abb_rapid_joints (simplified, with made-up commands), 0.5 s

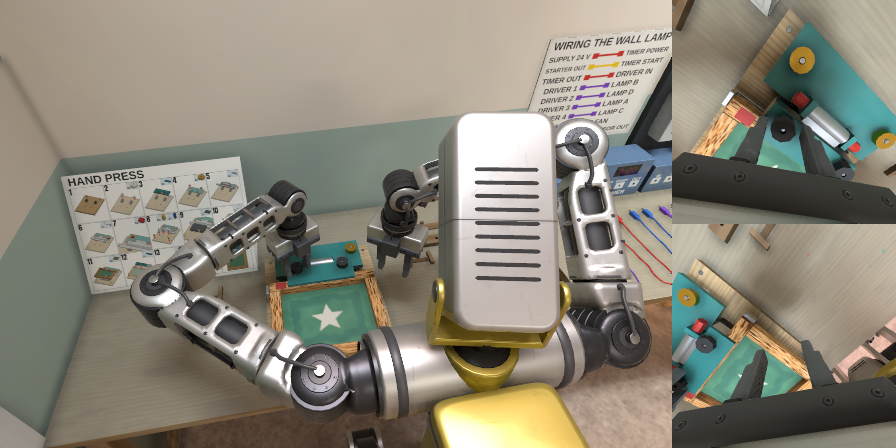R joints 129 8 -107 105 -54 73 121, 326 30 154, 0 0 -100, -59 -81 0, 44. L joints 99 56 -91 110 97 -94 -99, 415 235 96, 0 0 -100, 45 -89 0, 42. Torso joints 321. Base. Camera -217 229 814, 72 -10 -68, -17 -99 -3
T_ROB_R: MoveAbsJ [128.9,8.1,-107.0,104.8,-54.0,73.0,121.3], v10, fine, tool0;
T_ROB_R: g_MoveTo 44.3;
T_ROB_L: MoveAbsJ [98.9,55.8,-91.4,109.8,97.0,-93.8,-98.9], v10, fine, tool0;
T_ROB_L: g_MoveTo 42.0;
Set_torso [321.1];
Set_base [0.0,0.0,0.0];

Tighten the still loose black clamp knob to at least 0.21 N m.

T_ROB_R: MoveAbsJ [124.1,3.9,-104.9,105.6,-58.7,71.3,108.0], v100, fine, tool0;
T_ROB_L: MoveAbsJ [99.5,56.0,-92.5,110.1,96.9,-92.9,-36.1], v10, fine, tool0;
Set_torso [322.5];
Set_base [0.2,0.0,0.0];
